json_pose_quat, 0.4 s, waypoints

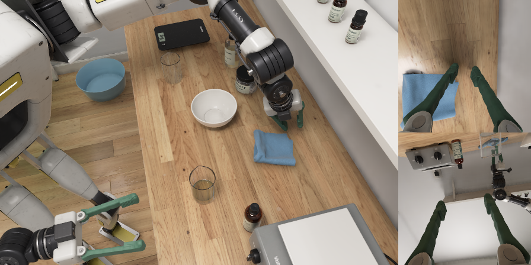R 512 6 191, 70 72 -2, -72 70 0, 90. L 677 541 38, 23 34 -91, 83 42 37, 30. Camera 792 -105 828, -36 48 -80, 85 53 -6
{"right": {"position": [0.512, 0.006, 0.191], "rotation": [0.645, -0.279, 0.657, 0.273], "gripper": 0.090}, "left": {"position": [0.677, 0.541, 0.038], "rotation": [0.012, 0.494, 0.844, 0.211], "gripper": 0.030}}

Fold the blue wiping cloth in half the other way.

{"right": {"position": [0.513, 0.006, 0.191], "rotation": [0.645, -0.279, 0.657, 0.272]}, "left": {"position": [0.673, 0.545, 0.029], "rotation": [0.021, 0.500, 0.839, 0.213]}}
